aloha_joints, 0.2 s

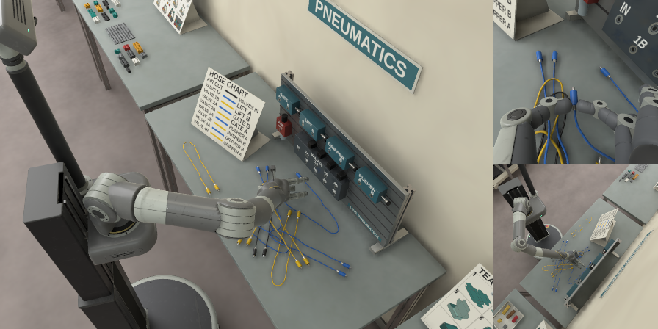R joints 33 82 47 99 -50 3 39, 660 221 45, 31 63 -71, 94 -31 14, 6, tips 0 -18 158, 30 114 166, 0 12 160, -30 110 169. Torso joints 953. Base. Camera 299 -835 1515, 14 63 -76, 97 -24 -2
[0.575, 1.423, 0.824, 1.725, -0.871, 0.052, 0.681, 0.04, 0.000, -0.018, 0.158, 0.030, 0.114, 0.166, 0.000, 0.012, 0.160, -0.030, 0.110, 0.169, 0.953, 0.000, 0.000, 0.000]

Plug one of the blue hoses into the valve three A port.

[0.609, 1.416, 0.846, 1.741, -0.877, 0.075, 0.667, 0.00, 0.000, -0.010, 0.154, 0.030, 0.108, 0.170, 0.000, -0.002, 0.152, -0.030, 0.105, 0.171, 0.953, 0.000, 0.000, 0.000]
